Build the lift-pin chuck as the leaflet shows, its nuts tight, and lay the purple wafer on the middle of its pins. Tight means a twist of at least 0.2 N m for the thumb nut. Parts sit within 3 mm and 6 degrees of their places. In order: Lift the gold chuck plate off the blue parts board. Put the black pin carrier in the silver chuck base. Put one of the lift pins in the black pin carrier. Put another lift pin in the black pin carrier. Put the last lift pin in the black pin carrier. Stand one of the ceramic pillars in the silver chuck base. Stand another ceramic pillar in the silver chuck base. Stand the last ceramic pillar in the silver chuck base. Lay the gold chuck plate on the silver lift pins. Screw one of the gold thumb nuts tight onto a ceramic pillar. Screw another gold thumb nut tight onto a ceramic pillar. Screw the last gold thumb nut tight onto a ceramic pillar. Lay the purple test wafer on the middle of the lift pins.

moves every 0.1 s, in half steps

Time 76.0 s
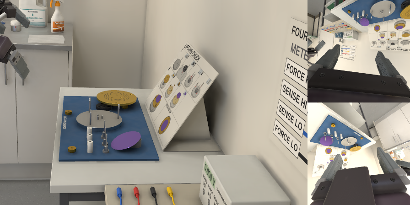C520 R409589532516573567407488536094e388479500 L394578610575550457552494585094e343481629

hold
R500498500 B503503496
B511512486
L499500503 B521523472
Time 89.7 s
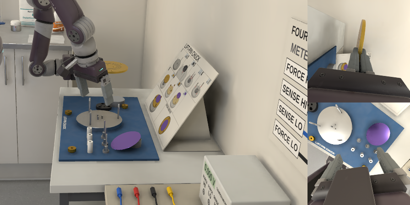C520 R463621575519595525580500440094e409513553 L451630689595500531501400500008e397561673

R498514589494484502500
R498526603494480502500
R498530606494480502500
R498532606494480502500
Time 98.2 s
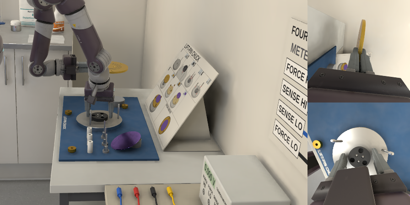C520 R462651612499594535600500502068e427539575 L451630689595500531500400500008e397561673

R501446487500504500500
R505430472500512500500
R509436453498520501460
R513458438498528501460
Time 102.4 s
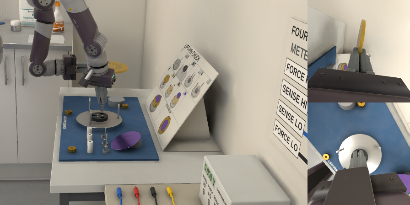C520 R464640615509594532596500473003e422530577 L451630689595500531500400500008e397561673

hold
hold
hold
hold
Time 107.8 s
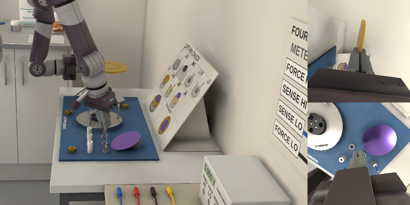C520 R471643572519594528583500445003e424529554 L451630689595500531500400500008e397561673

R483484602500480500500
R481488606501478502500
R481490606503478501500
R483496592503480501500
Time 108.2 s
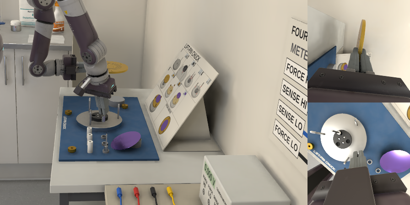C520 R467640597513594530592500460003e423528567 L451630689595500531500400500008e397561673

R486500571502486499500
R491502543502492499500
R495500518
R498500504503498501500
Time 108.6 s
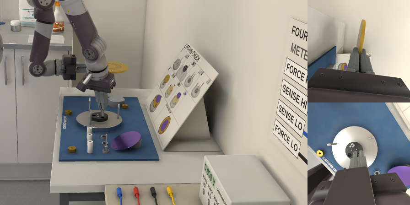C520 R465641607511594531594500466003e423529573 L451630689595500531500400500008e397561673

hold
hold
R499502496
R499506496
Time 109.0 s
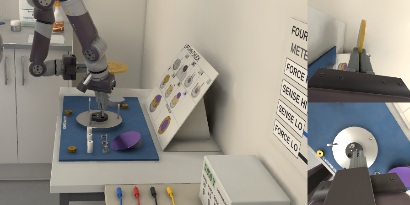C520 R465641608511594532594500467003e423530573 L451630689595500531500400500008e397561673

R499508496
R499508498
R499510498
R498512497
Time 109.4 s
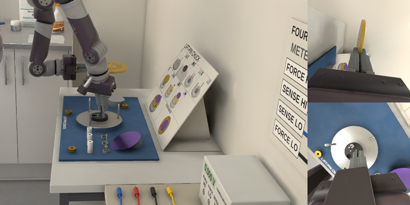C520 R465644607511594532594500467003e424532573 L451630689595500531500400500008e397561673

R498506497500500500500
hold
hold
R498498497500500500513
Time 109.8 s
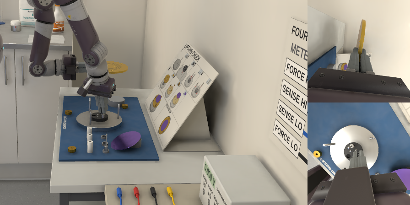C520 R465645607511594532594501467003e424533573 L451630689595500531500400500008e397561673

hold
hold
hold
R497494499
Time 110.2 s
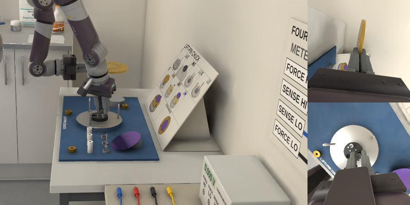C520 R465645607510594532594501467016e424533573 L451630689595500531500400500008e397561673

R497476499
R499454496
R500440478500504500500
R503438459500508500506
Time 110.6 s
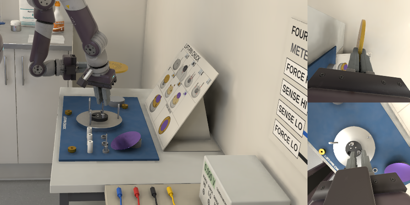C520 R466635605512594532594500465016e422526571 L451630689595500531500400500008e397561673

R510460430498514501500
R514486408498520501500
R514504398498522501500
R513512396498522501500
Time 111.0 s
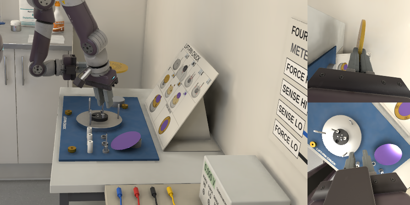C520 R469632586515594529588501453022e421521562 L451630689595500531500400500008e397561673

R512514394498522501500
R513514396499522498500
R513514396499522498500
R512516402500522500500
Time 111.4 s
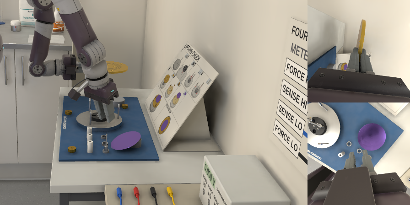C520 R472635565520594527579501439022e422523550 L451630689595500531500400500008e397561673

R509518421500516500500
R504520446497512499500
R501512470
hold
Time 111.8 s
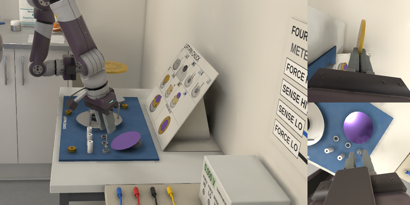C520 R474638556522594525575500434022e423526544 L451630689595500531500400500008e397561673

hold
hold
R498516501
R497532502
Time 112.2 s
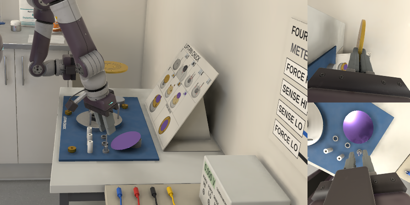C520 R474641556522594525575500434022e424527544 L451630689595500531500400500008e397561673

R495536503
R496532501
R497530499
R496524498
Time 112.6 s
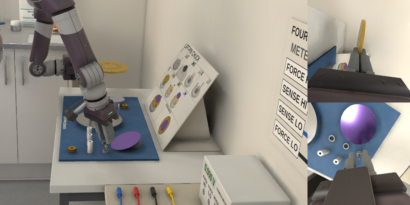C520 R473648556522594525575500434022e425533544 L451630689595500531500400500008e397561673

R496514498
hold
hold
R497498499502500499478
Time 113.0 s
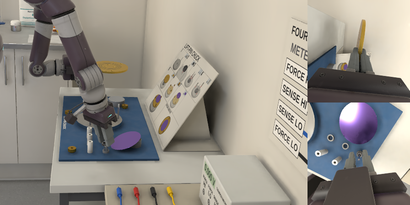C520 R473649556522594525575500434019e426535544 L451630689595500531500400500008e397561673

hold
R497498499500500500500
hold
R497494499
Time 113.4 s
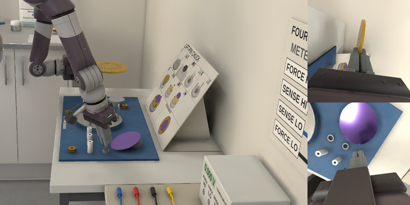C520 R473649556522594525575500434003e425535544 L451630689595500531500400500008e397561673

R498478501
R495460511500498500500
R485456542500490500500
R475460573500482500500
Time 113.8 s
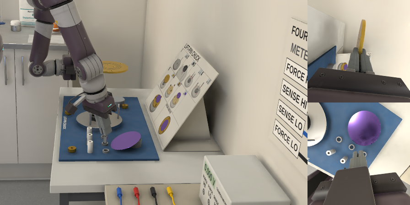C520 R472642562521594525578500437003e423530546 L451630689595500531500400500008e397561673

R470468594500478500500
R470472601501476502500
R468476602501474502500
R468476602501474502500
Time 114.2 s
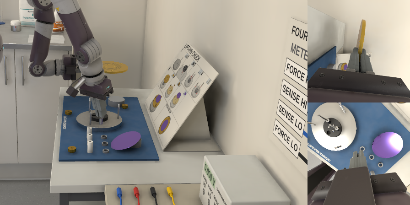C520 R465637583516595528588500452003e420524558 L451630689595500531500400500008e397561673

R467476603501476502500
R467478603503476501500
R467494600503476501500
R470512591503476501500
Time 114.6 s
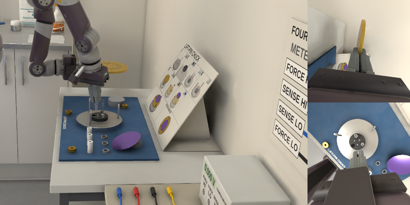C520 R459635605510595530595500468003e417522569 L451630689595500531500400500008e397561673

R479530561503484501500
R489540527
R496528505503498498500
hold
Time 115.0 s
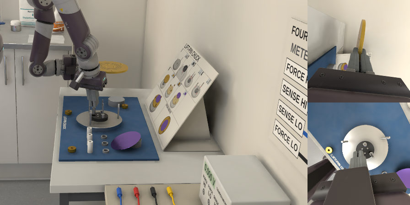C520 R457641611509594532596500473003e418528575 L451630689595500531500400500008e397561673

R498500497
hold
hold
R499502498499500503500
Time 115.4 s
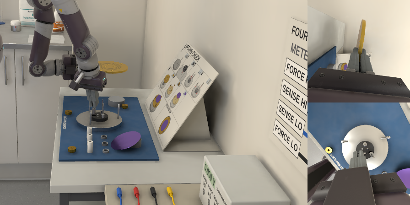C520 R457641611509594532596500473003e418529574 L451630689595500531500400500008e397561673

R501506497
R499510496
R498512497
R498510497
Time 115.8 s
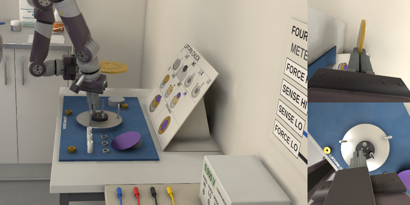C520 R457644610508594532596501473003e419531575 L451630689595500531500400500008e397561673

R499510498
hold
hold
hold
R496500498500500500513
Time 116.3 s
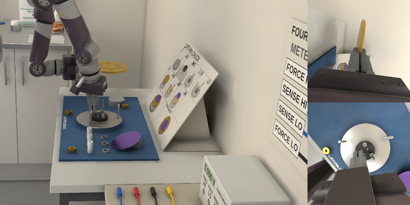C520 R457645610508594532596501473003e419532575 L451630689595500531500400500008e397561673

hold
hold
hold
R499486498
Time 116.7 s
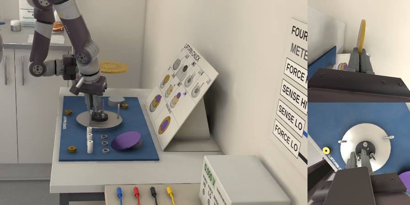C520 R457645610508594532596501473016e419532575 L451630689595500531500400500008e397561673

R499466498
R499448488500502500500
R499434474
R498444451500504500516
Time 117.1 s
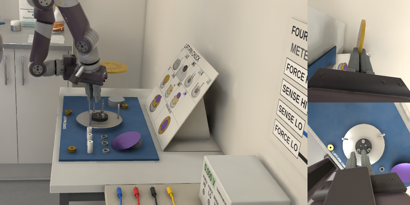C520 R457634607509594532596501472016e417524572 L451630689595500531500400500008e397561673

R498470423500506500500
R500496405500508500500
R500510401500510500500
R500526408500510500500
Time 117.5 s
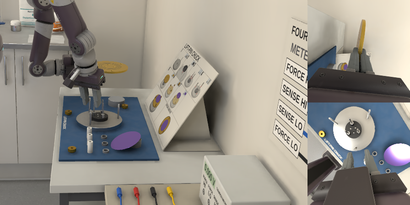C520 R458633589511594532594501466032e414521562 L451630689595500531500400500008e397561673

R498542419499508498500
R496552442
R497550468
R496536488
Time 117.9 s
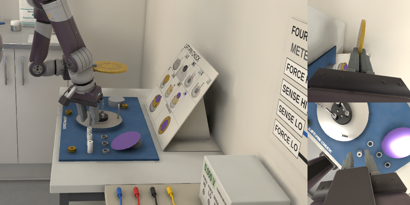C520 R458644579512594532593500463032e416528555 L451630689595500531500400500008e397561673

R497516495500502500500
hold
hold
hold
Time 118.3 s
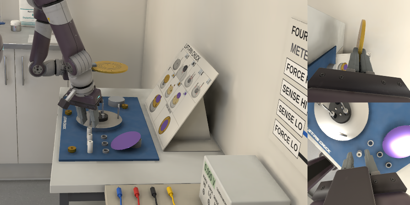C520 R457645579512594532593500463032e417530555 L451630689595500531500400500008e397561673

R498516501
R497534502
R497538499499500498500
R496532498
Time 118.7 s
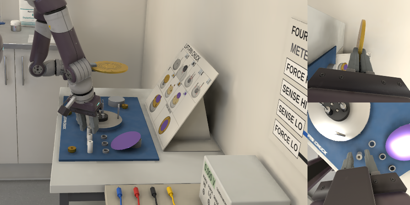C520 R458651579513594531593500463032e418535556 L451630689595500531500400500008e397561673

R496516498
R496504498
R499498498500500500500
hold
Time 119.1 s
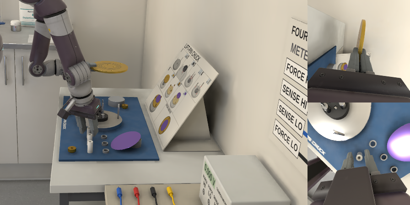C520 R457653579512594531593500463032e418537556 L451630689595500531500400500008e397561673

R499498498500500500479
hold
hold
hold
R497488499500500500495
